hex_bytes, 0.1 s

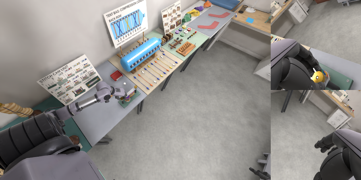R 509 587 -157, 0 100 0, 71 0 71, 96, tips 15 -12 123, 26 105 124, 5 106 125, -16 106 122, -40 102 103. L -117 787 337, -1 100 0, -97 -1 -23, 19, tips 15 -30 124, 22 -64 125, 5 -63 125, -12 -43 56, -28 -40 50. Base. Head 45 62. Camera 916, 0 88 47, 100 0 0

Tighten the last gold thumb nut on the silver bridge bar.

8008008008008008000008008008008008008008008008008008008008008008007FD7FC7FF8017F497DF4D7FC7F37FA800800800800800800800800800800800800800800800800800
